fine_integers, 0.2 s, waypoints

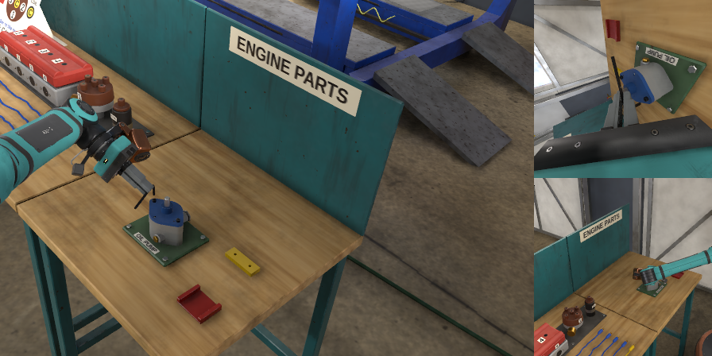R 471 414 136, 59 -62 -52, -39 35 -85, 5. Camera 267 -564 930, 37 71 -60, 91 -39 11
47070,41363,13607,-9646,22820,-12932,461

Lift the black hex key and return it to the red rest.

47071,41176,14787,-9514,23162,-12683,2
